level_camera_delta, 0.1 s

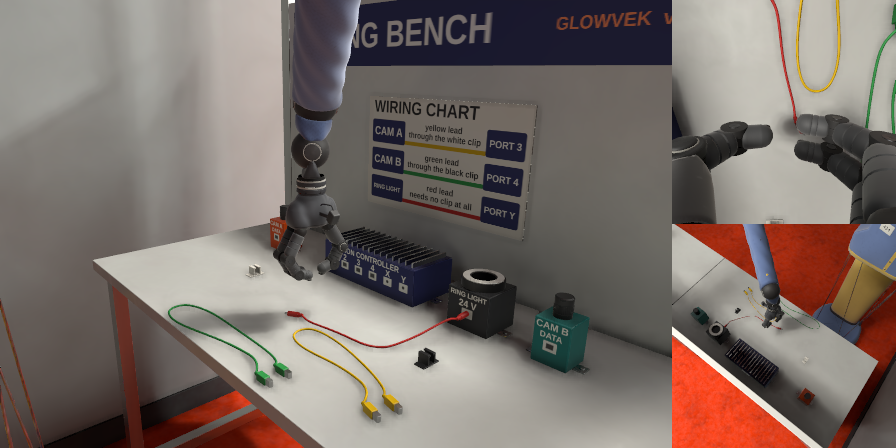R -45 413 1051, 2 100 0, -84 1 -55, 22, tips 0 -23 159, 15 22 160, -15 22 160. Base. Camera 518, 0 28 96, 100 -1 0

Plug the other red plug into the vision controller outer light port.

R449492519499467501499t500499500i500500500m500501500 B500500500
